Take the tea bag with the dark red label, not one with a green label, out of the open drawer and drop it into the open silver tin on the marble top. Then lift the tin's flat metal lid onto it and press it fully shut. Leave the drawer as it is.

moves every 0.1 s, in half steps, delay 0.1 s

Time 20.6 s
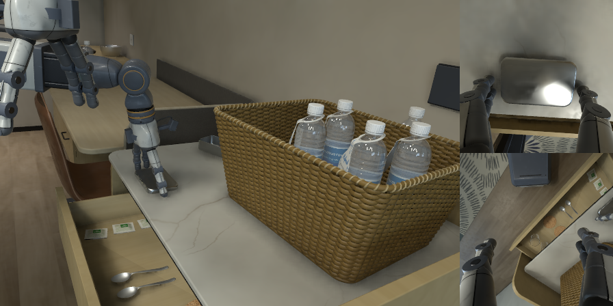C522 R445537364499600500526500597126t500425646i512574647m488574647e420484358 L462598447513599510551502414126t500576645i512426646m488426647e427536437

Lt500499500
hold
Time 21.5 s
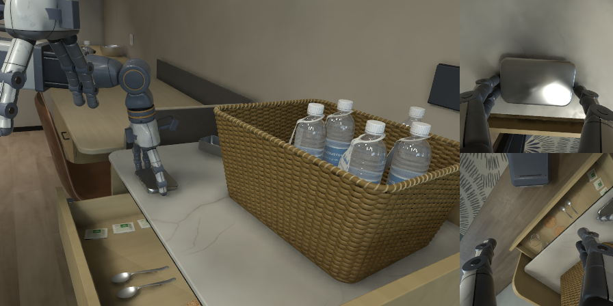C522 R445537364499600500526500597126t500425646i512574647m488574647e420484358 L462598447513599510551502414115t500568644i512436646m488436647e427536437

Lt500493504i500506502m500505502
Lt500482505i500516503m500515503
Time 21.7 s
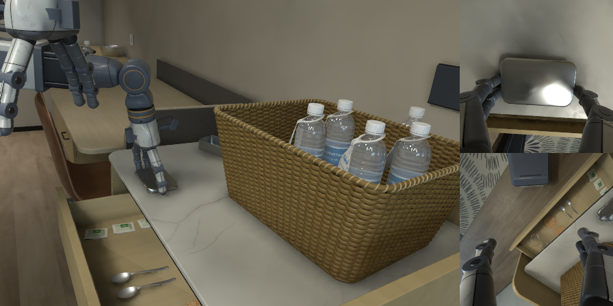C522 R445537364499600500526500597126t500425646i512574647m488574647e420484358 L462598447513599510551502414116t500567645i512434646m488435646e427536437

Lt500471504i500526503m500525504
Lt500470503m500524503
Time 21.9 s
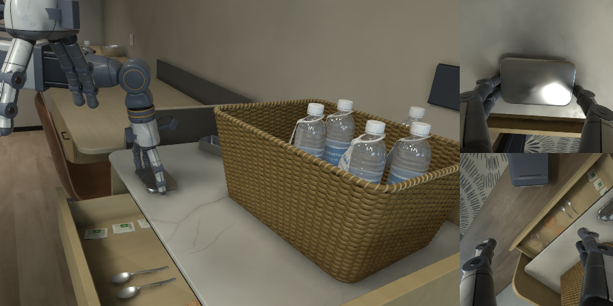C522 R445537364499600500526500597126t500425646i512574647m488574647e420484358 L462598447513599510551502414114t500567646i512436647m488436647e427536437

Lt500468502i500525502m500524502
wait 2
L499488499
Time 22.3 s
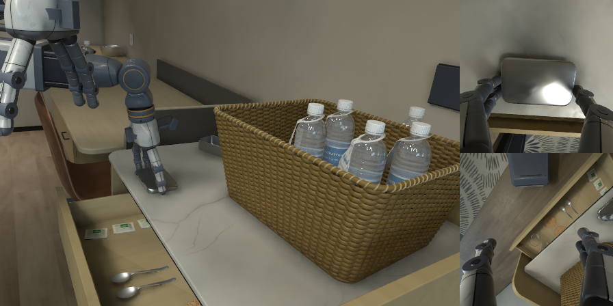C522 R445537364499600500526500597126t500425646i512574647m488574647e420485358 L462598447513599510551502414112t500567646i512437647m488437647e427536437

L499472499
L500448500
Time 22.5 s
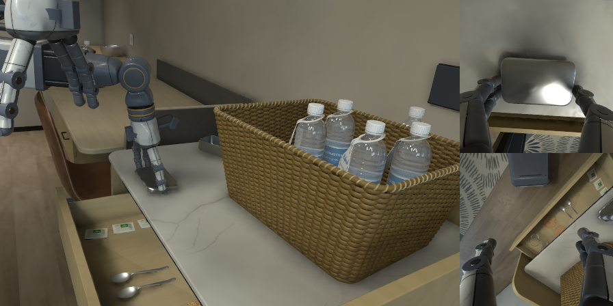C522 R445537364499600500526500597126t500425646i512574647m488574647e420485358 L462595447513599510551502414112t500566646i512437647m488437647e427534437

L505434510500498500500
L521444536500488500500
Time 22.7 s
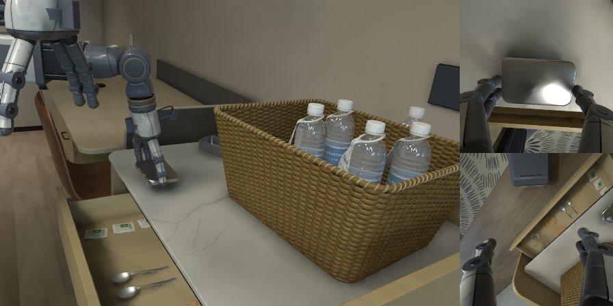C522 R445537364499600500526500597126t500425646i512574647m488574647e420484358 L463588448513599510551502414112t500566646i512437647m488437647e427528437

L542468564500478500500
L555488582500472500500
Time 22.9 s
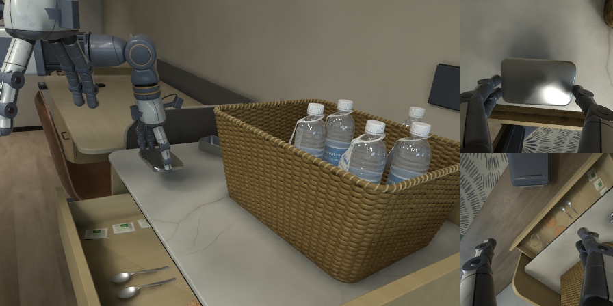C522 R445537364499600500526500597126t500425646i512574647m488574647e420484358 L467585455512599511558502418112t500566646i512437647m488437647e432525442

L556500589501470499500
L555504590501470499500
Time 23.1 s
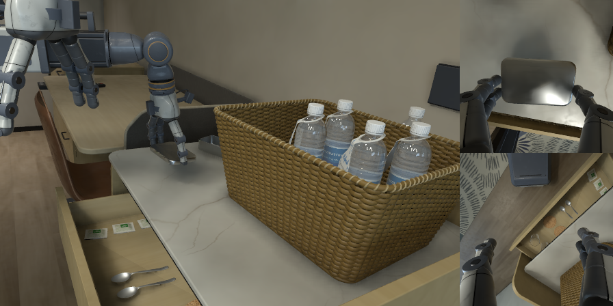C522 R445537364499600500526500597126t500425646i512574647m488574647e420484358 L473585464511599512566502425112t500566646i512437647m488437647e440525450

L554504589501470499500
L548504578501474499500
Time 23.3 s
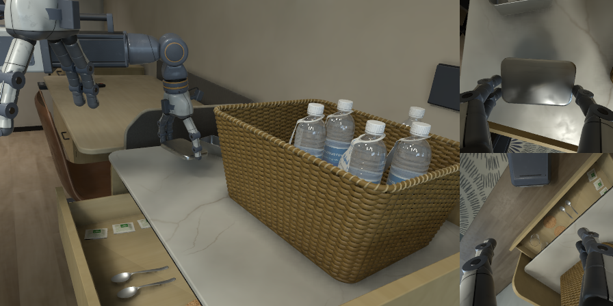C522 R445537364499600500526500597126t500425646i512574647m488574647e420484358 L479585474509599514574502433112t500566646i512437647m488437647e447525457

L540504562501478499500
L528502546503484500500
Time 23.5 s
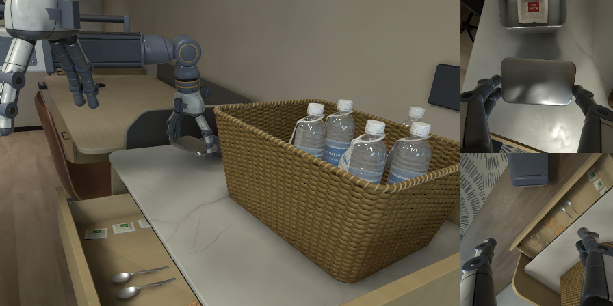C522 R445537364499600500526500597126t500425646i512574647m488574647e420484358 L483586480509599514578502438112t500566646i512437647m488437647e450525461

L518500531501490501500
L506498514500496500500
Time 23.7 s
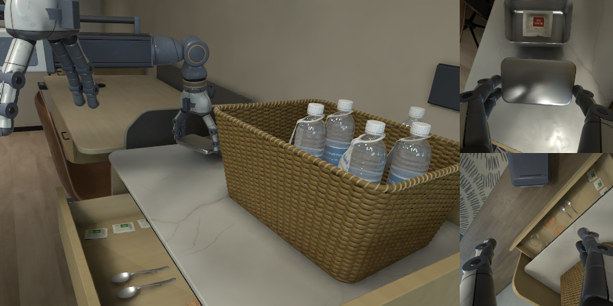C522 R445537364499600500526500597126t500425646i512574647m488574647e420484358 L486586485507599515582503442112t500566646i512437647m488437647e456526466

L500498503500498497500
L499498499
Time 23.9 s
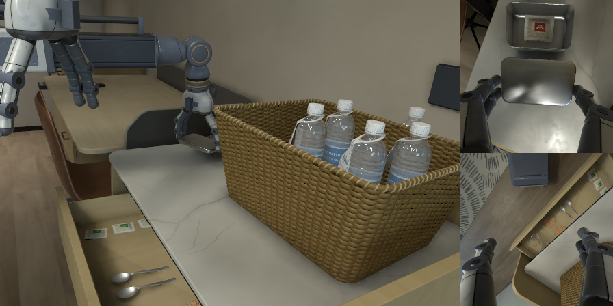C522 R445537364499600500526500597126t500425646i512574647m488574647e420484358 L487586486507599515582502443112t500566646i512437647m488437647e456526467

hold
hold
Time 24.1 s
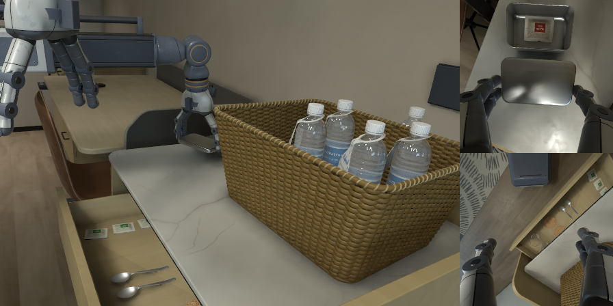C522 R445537364499600500526500597126t500425646i512574647m488574647e420484358 L487586486508599515582502443112t500566646i512437647m488437647e456526467

L506498508503500500500
L516496521506498500500
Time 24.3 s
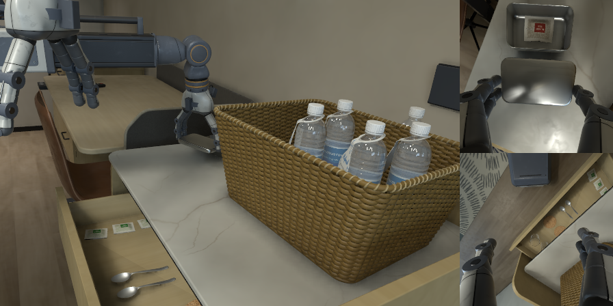C522 R445537364499600500526500597126t500425646i512574647m488574647e420484358 L487586486508599515582502443112t500566646i512437647m488437647e456526467

L528496532508498500500
L532498539511498500500
